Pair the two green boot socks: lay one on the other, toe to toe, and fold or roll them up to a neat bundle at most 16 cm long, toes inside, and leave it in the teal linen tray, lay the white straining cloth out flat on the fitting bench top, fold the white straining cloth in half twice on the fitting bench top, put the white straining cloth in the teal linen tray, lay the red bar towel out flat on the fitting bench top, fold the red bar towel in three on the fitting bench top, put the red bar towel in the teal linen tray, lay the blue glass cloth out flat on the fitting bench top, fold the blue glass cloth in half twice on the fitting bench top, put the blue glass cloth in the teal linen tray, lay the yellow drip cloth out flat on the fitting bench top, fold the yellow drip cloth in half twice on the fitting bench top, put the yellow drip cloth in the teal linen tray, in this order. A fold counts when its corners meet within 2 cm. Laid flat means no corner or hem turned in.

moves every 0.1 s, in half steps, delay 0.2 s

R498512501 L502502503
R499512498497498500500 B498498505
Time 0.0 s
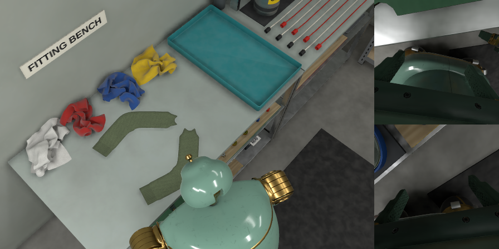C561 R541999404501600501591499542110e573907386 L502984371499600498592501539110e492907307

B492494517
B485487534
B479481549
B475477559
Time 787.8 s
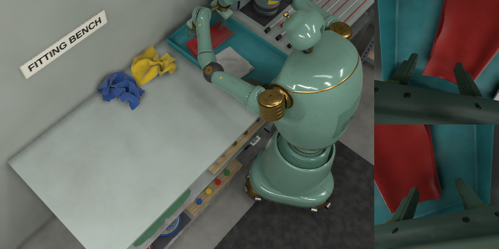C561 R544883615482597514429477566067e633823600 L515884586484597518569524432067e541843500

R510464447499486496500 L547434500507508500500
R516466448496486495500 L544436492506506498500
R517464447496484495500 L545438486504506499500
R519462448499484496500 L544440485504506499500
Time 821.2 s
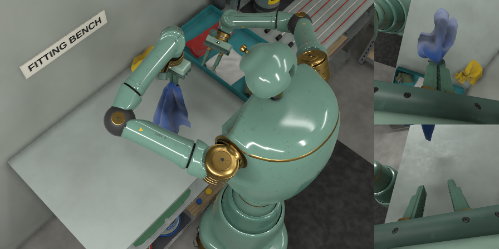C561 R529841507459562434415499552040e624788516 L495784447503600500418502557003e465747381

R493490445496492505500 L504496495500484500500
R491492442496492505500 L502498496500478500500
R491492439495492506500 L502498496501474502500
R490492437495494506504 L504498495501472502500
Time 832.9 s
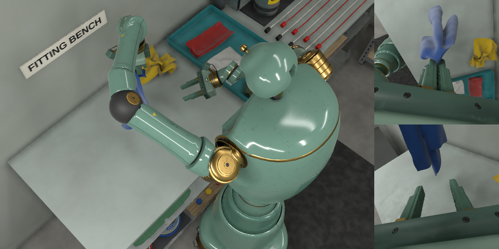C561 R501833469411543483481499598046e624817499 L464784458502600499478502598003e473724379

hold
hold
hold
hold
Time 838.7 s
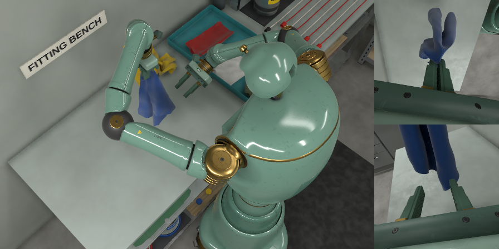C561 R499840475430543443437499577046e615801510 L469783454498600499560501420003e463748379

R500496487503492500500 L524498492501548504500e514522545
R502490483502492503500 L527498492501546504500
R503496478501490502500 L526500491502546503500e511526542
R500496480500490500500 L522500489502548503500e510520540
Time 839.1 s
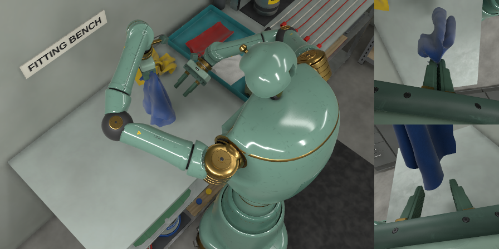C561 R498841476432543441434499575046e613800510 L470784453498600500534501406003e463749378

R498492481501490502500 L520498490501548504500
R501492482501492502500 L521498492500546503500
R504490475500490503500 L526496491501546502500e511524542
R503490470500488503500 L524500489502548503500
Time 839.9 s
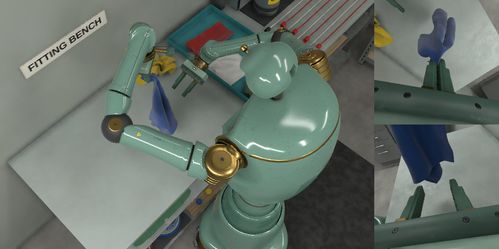C561 R497842476437543435428499569046e608802509 L471784452499600502477501403003e463749377

R500484467500488503500 L522498489501546502500
R500484467500488503500 L520498490502546503500e510522540
R501484464501486504500 L521498492502546503500
R503482458499484506500 L523498490501546502500e510522540
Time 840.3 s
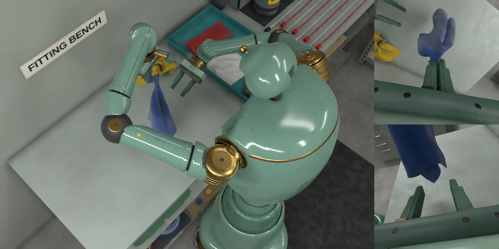C561 R495842477440543433425499566046e606803509 L472784451499600502450501414003e462749377

R502484459501486504500 L523500490500542503500
R500480460501488504500 L520498493501538504500
R503480458499488506500 L520498493502532503500
R506478455499488506500 L520500493501524502500e510524540
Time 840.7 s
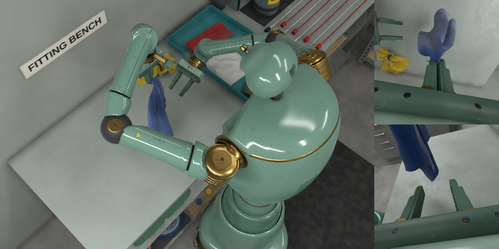C561 R494843477442544431423499563046e603803507 L473784450500600502428501430003e462749376

L518498494501516502500
hold
hold
hold
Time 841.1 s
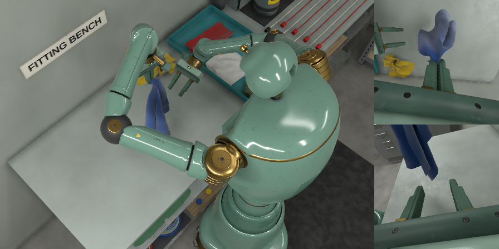C561 R493843477443543430422499563046e601803507 L473784450500600502421502439003e462749376

hold
hold
hold
hold
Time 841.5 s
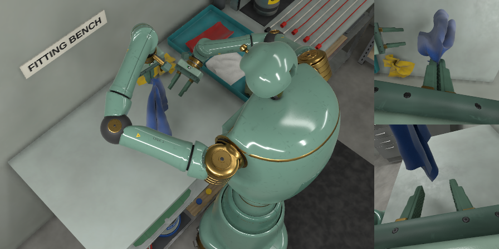C561 R493843477443543430422499563046e601803507 L473784450500600502421502438003e462749376

hold
hold
hold
hold
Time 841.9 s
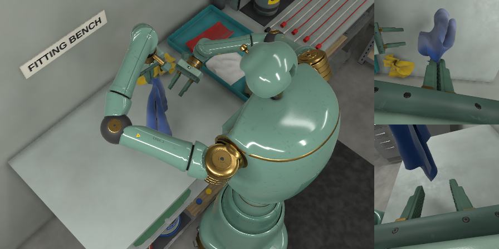C561 R493843477443543430422499563046e601803507 L473784450500600502421502438003e462749376

hold
hold
hold
hold
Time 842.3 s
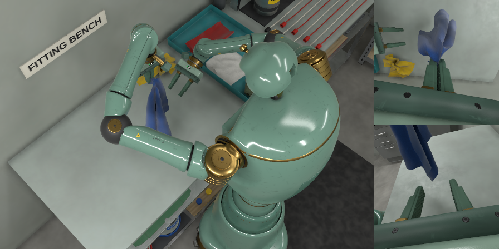C561 R493843477443543430422499563046e601803507 L473784450500600502421502438003e462749376

hold
hold
hold
hold
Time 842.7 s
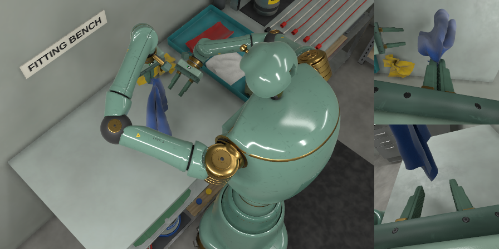C561 R493843477443543430422499563046e601803507 L473784450500600502421502438003e462749376

R508480451
R509484446499492506503
R508488441499494506500
R509490438501498504497
R506490438501498504500
R501492442500500503497
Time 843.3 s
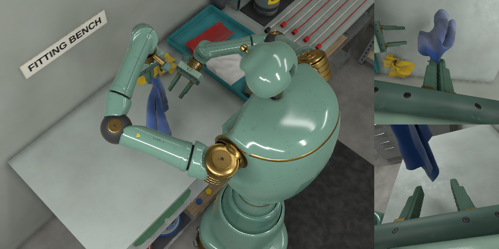C561 R493844475442543431423499564049e602804506 L473784450500600502421502438003e462749376

R498494444500500503500
R495494446500500503497
R494494449500502503500
R494492452500502503500
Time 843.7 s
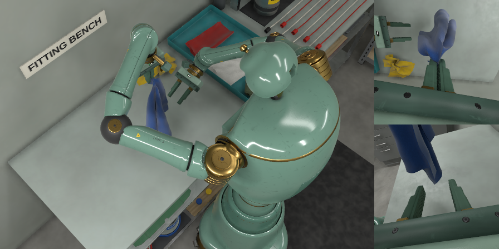C561 R492846469439543433426499567044e602805505 L473784450500600502421502438003e462749376

R491492454501500502500
R488492454501500502500
R486490455
R488490457501498502503
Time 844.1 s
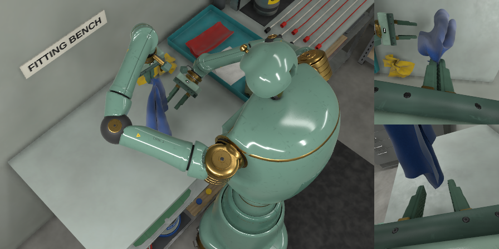C561 R489848463437543436428499570041e600807504 L474784450500600502421502438003e462749376

R487490460e439506476
R485488464501498502497
R486488468
R493488470
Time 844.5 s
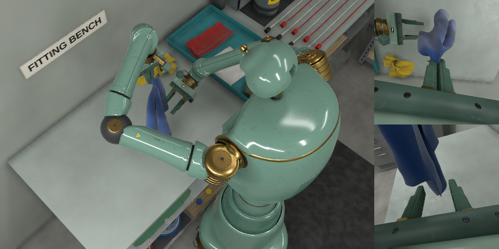C561 R485848458436543436429499571044e595807503 L474784450500600502421502438003e462749376

R501490474
hold
R508488477502496503497
R508488477502496503497
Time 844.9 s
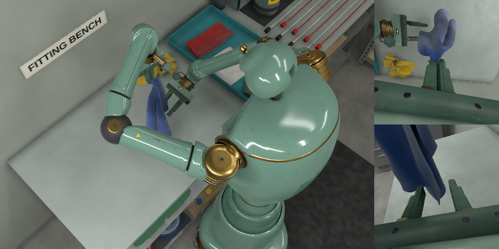C561 R482848456436543437430499571042e592806502 L474784450500600502421502438003e462749376

hold
hold
hold
R506488478501496502497
hold
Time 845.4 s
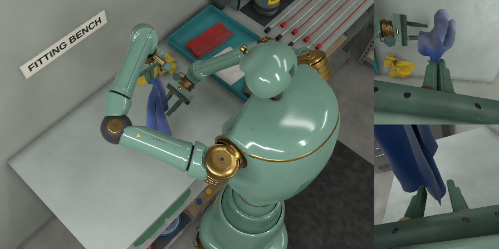C561 R482848456435543437430498571038e592807502 L474784450500600502421502438003e462749376

R506488478501496502497
hold
R506488478501496502497
hold
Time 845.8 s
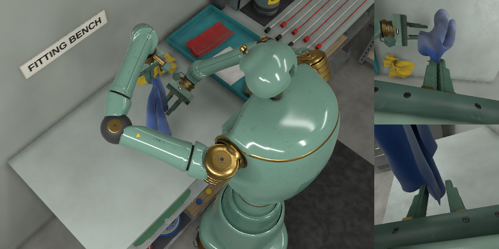C561 R482848456435543437430499571032e592807502 L474784450500600502421502438003e462749376

R508488477501496502497
hold
R509488478501498502497
hold
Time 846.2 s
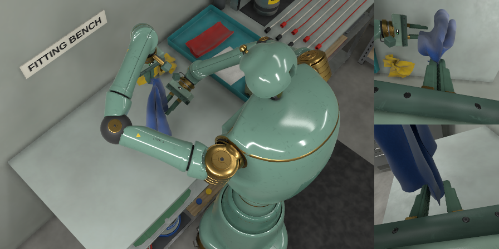C561 R482848456435543437430499571026e592807502 L473784450500600502421502438003e462749376

R506488478503496500497
hold
R506488478501496502497
hold
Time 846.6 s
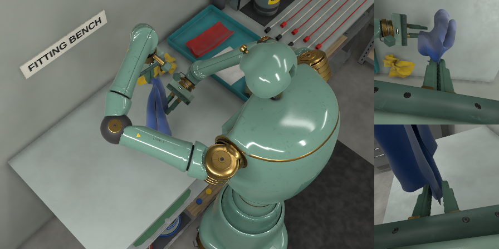C561 R482848456435543437430499571020e592806502 L474784450500600502421502438003e462749376

R507488480501496502497
hold
R506488478501496502497
hold
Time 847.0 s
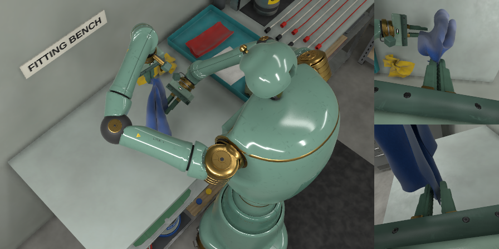C561 R482848456435543437430499571014e592806502 L474784450500600502421502438003e462749376

R506488478501496502497
hold
R508488477501496502497
hold
